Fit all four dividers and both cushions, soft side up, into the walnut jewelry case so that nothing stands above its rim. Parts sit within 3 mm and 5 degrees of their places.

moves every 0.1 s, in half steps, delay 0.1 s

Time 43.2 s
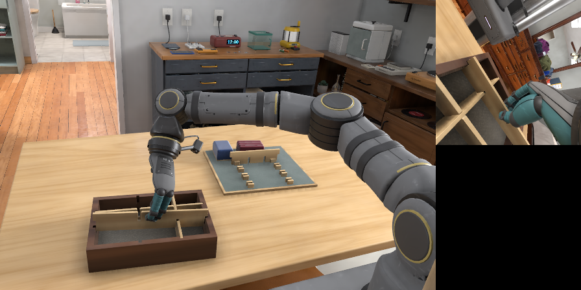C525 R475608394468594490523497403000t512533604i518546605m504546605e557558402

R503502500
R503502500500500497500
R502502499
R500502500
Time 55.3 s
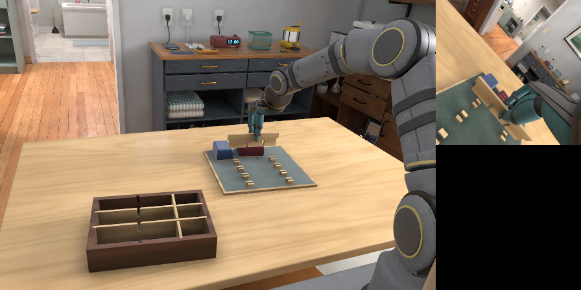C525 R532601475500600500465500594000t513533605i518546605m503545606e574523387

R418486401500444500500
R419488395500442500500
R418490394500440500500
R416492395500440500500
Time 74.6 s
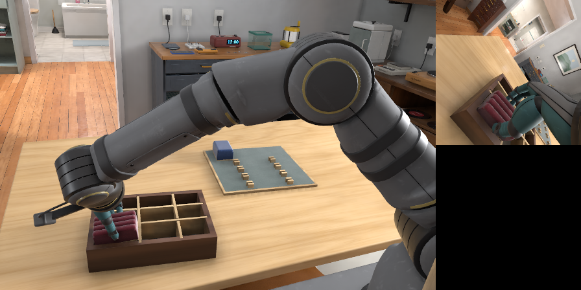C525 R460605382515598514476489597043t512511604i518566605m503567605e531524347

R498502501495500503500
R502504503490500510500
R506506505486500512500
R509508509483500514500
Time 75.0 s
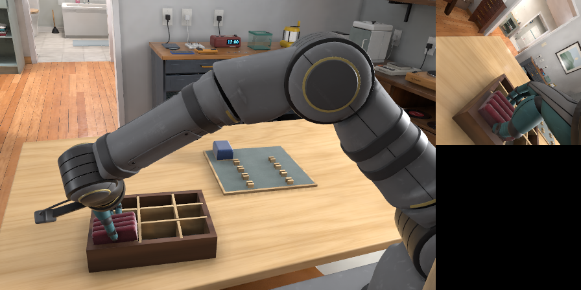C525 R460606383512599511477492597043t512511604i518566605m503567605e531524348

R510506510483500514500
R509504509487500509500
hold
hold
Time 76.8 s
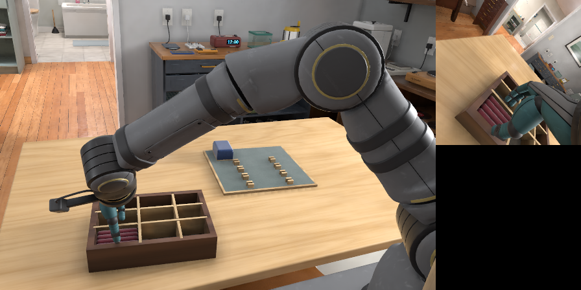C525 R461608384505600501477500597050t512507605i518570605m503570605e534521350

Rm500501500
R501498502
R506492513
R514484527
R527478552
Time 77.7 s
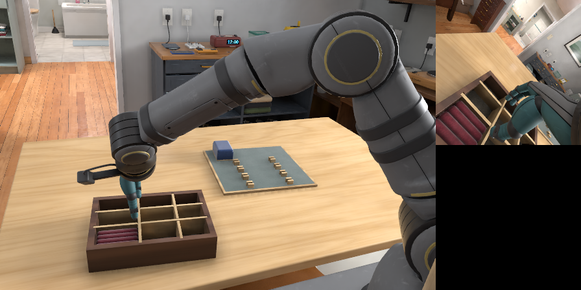C525 R468603399504600501477500597054t513506605i518573605m503572605e539518354

R562480627t500487500i500513500m500514500
R562484630t500487499i500509500m500513500
R562488630500500503500i500505500
R560492631i500503499
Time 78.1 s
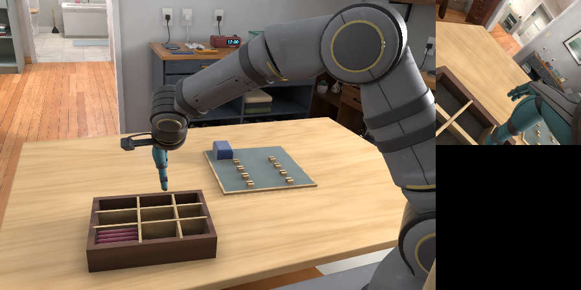C525 R479600422504600501478500597081t513492604i518585605m503587605e545516360

R563496632
R566500632500502503500
R569504630
R565506628
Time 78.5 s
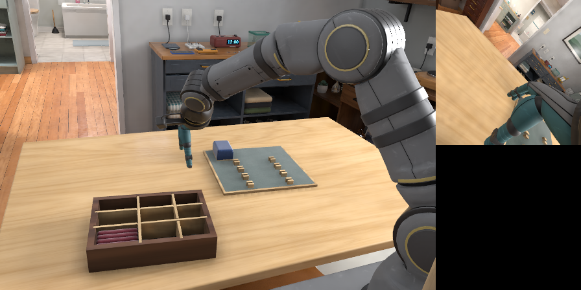C525 R490599445502600500478501598081t513491604i518585606m503588605e548519370

R562506627501500502500
R562512627
R564518626501500504500
R564522619
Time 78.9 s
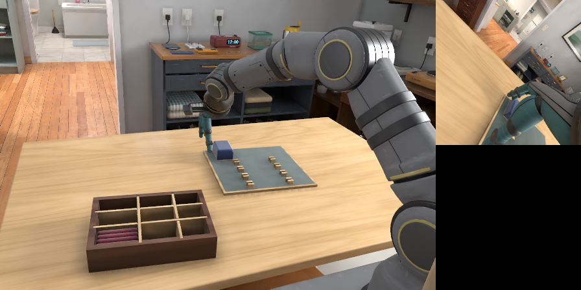C525 R501601468502600500478501598081t513491604i518585606m503588605e552526382

R560522610
R548518589501502502500
R533516567
R519510538
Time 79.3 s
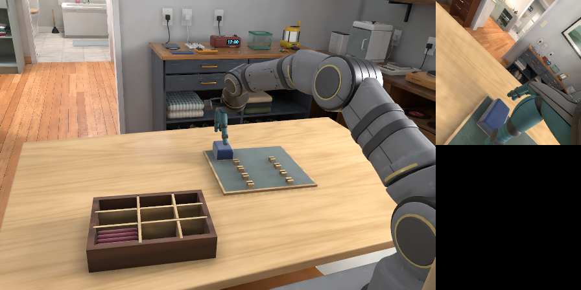C525 R511605487500600499479501598081t513491604i518585606m503588605e556538394

R510504518
hold
hold
hold
R499508498t500504501i500499500m500496500
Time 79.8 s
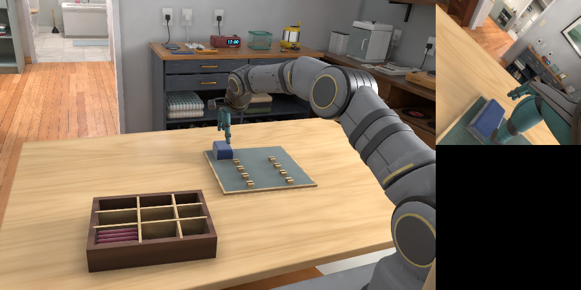C525 R512606490500600500479500598081t513491604i518585606m503588605e556544397

R499520498m500499500
R499532498i500501500m500498500
R499538498t500503501i500504499
R499536498t500507501i500501499m500498500
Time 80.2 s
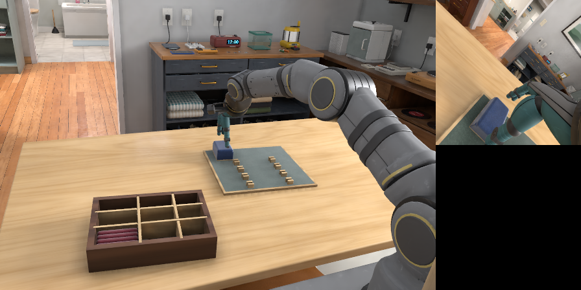C525 R512610490500600500479500598077t513494605i518582606m503586605e556544397

R499532498t500501500i500502499m501500500
R500518500501500502500t500503500i499500500m500499500
R500508500t500496499i500501500m500499500
hold
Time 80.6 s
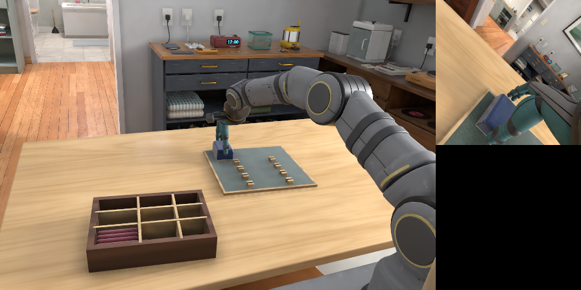C525 R512615490499600500479500598074t513498605i517585606m504585605e555546398

Rt500500499i500499500m500498500
Rt500504500i500497500m500495500
Rm500495500
Rt500505500i500497499m500495500
Rt500505500i500497499m500495500
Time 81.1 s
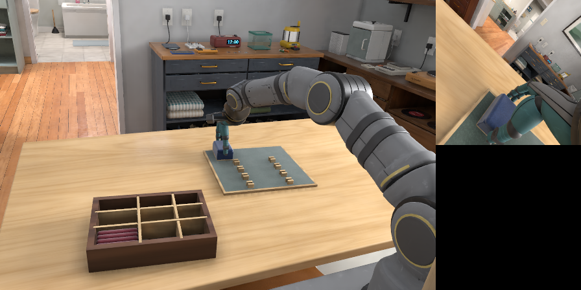C525 R512615490499600500479500598069t513499605i517581606m503581605e555546398

Ri500497500m500495500
Rt500499500i500495500m500501500
R500494500t500504500i500497500m500499500
R502488499t500510501i500496501m500498500
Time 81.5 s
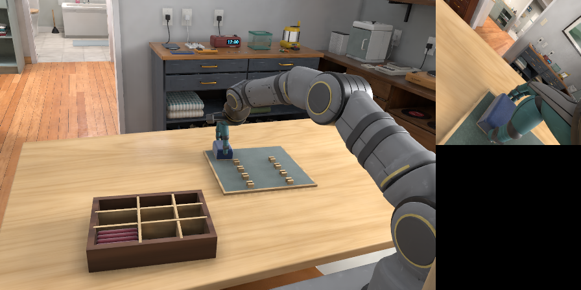C525 R512615490499600500479500598065t513500604i517578605m503578605e555546398

R502478499t500515501i500494501m500496500
R502468499t500513500
R500456500t500511500i500492500m500495500
R499448498
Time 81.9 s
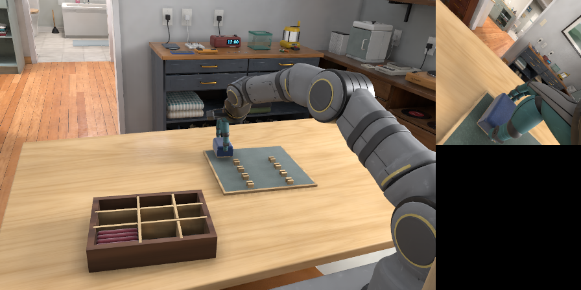C525 R512612490499600500479499598064t513502605i518579606m503579605e556545397

R499448498
R500458497
R502476499
hold
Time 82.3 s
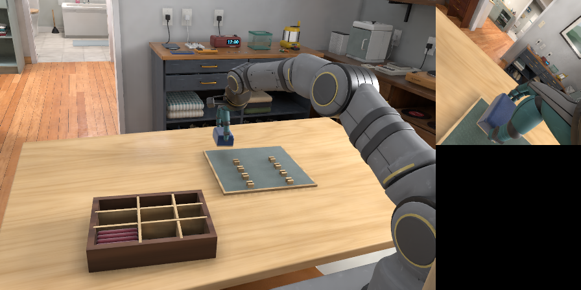C525 R511603490499600500479499598064t513502605i518578605m503578605e556542396

hold
hold
R493496480499490498500e514482495
R486492459500480497500
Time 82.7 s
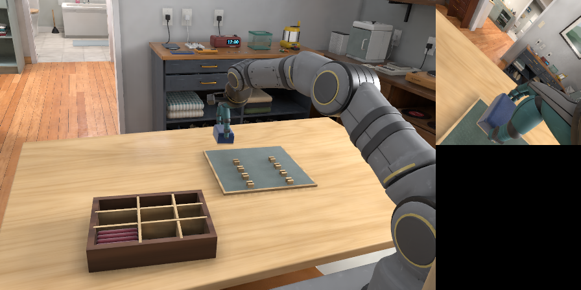C525 R512602489499600500479500598064t513502605i518578605m503578605e556541396

R478488427499468496500
R473486406501458494500
R467484386500450493500
R463482377501444492500
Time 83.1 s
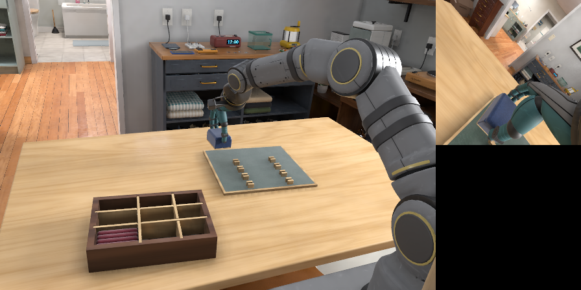C525 R507600476502600501459500591063t513502605i518578605m503578605e560532392

R460482369501442492500
R460484367501442492500
R462488366501442492500
R462492366501442492500
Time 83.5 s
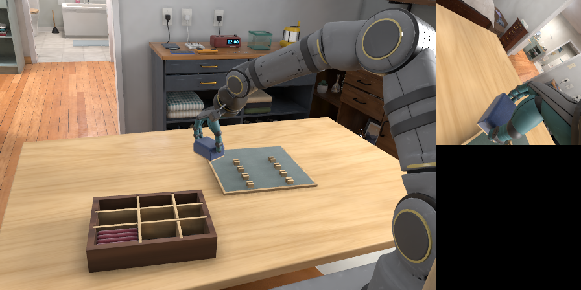C525 R500598453506600505430501571063t513502605i518578605m503578605e566520382

R461496368503440493500
R461498371503440493500
R459500372505440494500
R458502371505440494500
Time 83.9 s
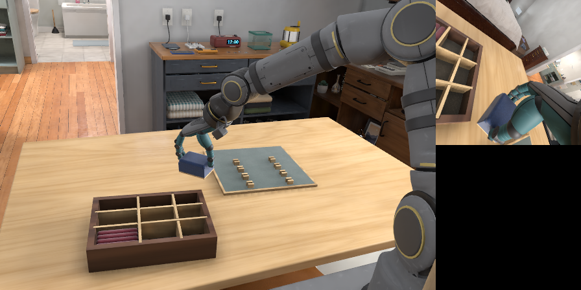C525 R493597430508599510409503542063t513502605i518578605m503578605e570514375

R458504371505440494500
R460506369505440497500
R462508373505444497500
R467510379506448498500e502502503
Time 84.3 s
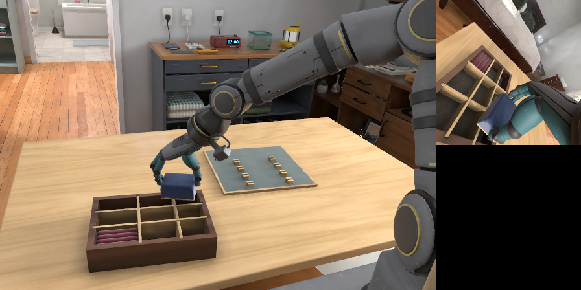C525 R486598406507598518400506506063t513502605i518578605m503578605e572512372

R473510399504456499500e497504507
R482512422503466500500e496506508
R490512451500480500500
R496512473500490500500
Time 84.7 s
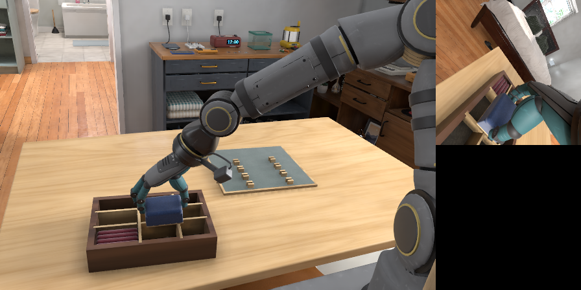C525 R481600389502597522402507480063t513502605i518578605m503578605e572512372

R499506491500496500500
hold
hold
hold
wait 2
